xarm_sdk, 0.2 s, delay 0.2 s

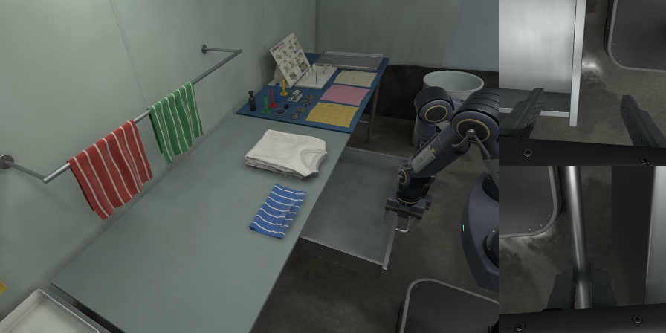R 327 -142 743, 1 0 -100, 100 1 1, 14. L 361 90 912, 1 0 -100, -100 0 -1, 80. Base. Camera 388 917 1772, 44 -65 -61, -87 -49 -11
right.set_servo_cartesian([326.7, -141.8, 743.0, 179.2, 0.2, 90.3])
right.set_gripper_position(107)
left.set_servo_cartesian([361.2, 89.8, 911.6, -179.6, 0.3, -90.1])
left.set_gripper_position(616)
base.move(0.0, 0.0, 0.0)

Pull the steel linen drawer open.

right.set_servo_cartesian([314.7, -139.8, 742.5, 179.4, -0.1, 89.9])
right.set_gripper_position(0)
left.set_servo_cartesian([361.3, 89.8, 911.6, -179.6, 0.2, -90.1])
base.move(-0.2, 0.0, 0.0)
